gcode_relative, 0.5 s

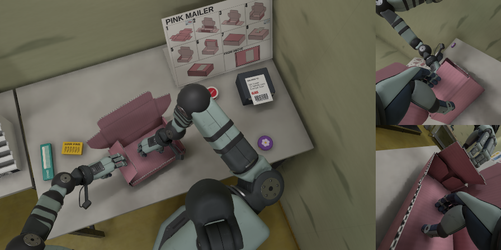R 424 -77 814, 0 0 -100, 50 87 0, 47, tips 16 7 104, 18 67 105, 4 66 105, -11 69 102. L 433 62 907, -5 -34 -94, 13 93 -35, 56, tips 13 -5 104, 18 -73 105, 3 -74 106, -11 -74 102. Base. Camera 75 55 2143, 24 -22 -95, -66 -75 0

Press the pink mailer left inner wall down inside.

T1 G91 G1 X0.0 Y0.0 Z0.0 A0.0 B0.0 C0.0 S45.3
T2 G91 G1 X-4.0 Y-21.1 Z-18.6 A1.5 B0.1 C0.0 S56.5
T2 M100 (middle) 1.1 0.1 -1.1
